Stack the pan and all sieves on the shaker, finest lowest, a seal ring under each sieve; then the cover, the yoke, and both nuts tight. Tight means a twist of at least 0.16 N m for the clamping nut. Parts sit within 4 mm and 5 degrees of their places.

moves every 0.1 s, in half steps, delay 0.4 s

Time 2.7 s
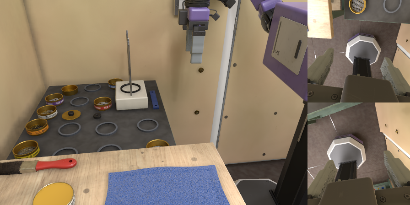C529 R546578509500600500500500600094e606502564 L532553415500600500499500600094e596490362

hold
R508500489500498500500 L509500505500502500500
R521500475500494500500 L523500511500508500500
R541500452500488500500 L541500521500514500500
R560498430500482500500 L558500530500520500500
R576498413500476500500e493476472 L573498536500522500500
R584500401500474500500e490472465 L584498542500526500500
R588500396500472500500e484470457 L588498545500528500500
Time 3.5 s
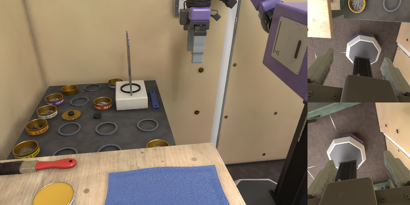C529 R548578506500600500497500600094e606501563 L534554416500600500503500600094e597490361

R589502394499472498500 L588500545500528500500e518496487
R587500399499472498500 L582500543500526500500e505506482
R581500404499474498500 L575500537501524497500e499508483
R568500419497478499500 L561502531501520497500e499506489
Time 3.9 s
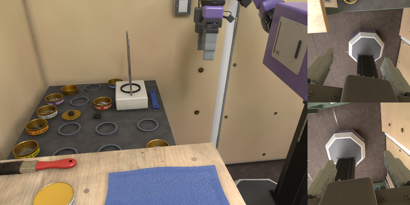C529 R560578491499600501484499599094e605497558 L546553422500600500516500599094e602488360

R552500438497484499500 L547500524501516497500e503500496
R535502461497490499500 L533500518500510500500e504498500
R519500480 L519500511500506500500
hold
